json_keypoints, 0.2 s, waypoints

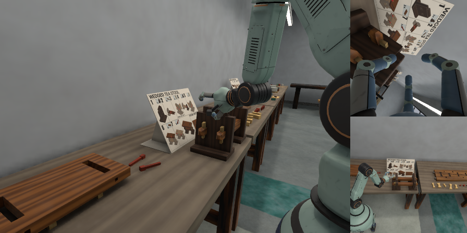R 394 -368 253, 77 -56 -31, 25 -18 95, 62, tips 0 -39 147, 34 20 147, -33 19 147. Base. Camera 90 404 399, 51 -83 -25, -85 -53 4
{"arm": {"points": [301.8, -300.1, 289.6, 383.6, -360.5, 213.9, 404.1, -375.0, 291.8], "thumb": [0.0, -38.5, 146.6], "index": [34.5, 20.1, 146.5], "middle": [-33.2, 19.3, 146.8]}, "base": [0.0, 0.0, 0.000]}

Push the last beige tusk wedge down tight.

{"arm": {"points": [305.5, -294.7, 283.4, 388.4, -362.7, 220.6, 394.1, -381.9, 281.9], "thumb": [0.0, -31.0, 146.5], "index": [25.4, 14.6, 146.5], "middle": [-26.2, 15.3, 146.8]}, "base": [-0.4, -0.1, 0.000]}
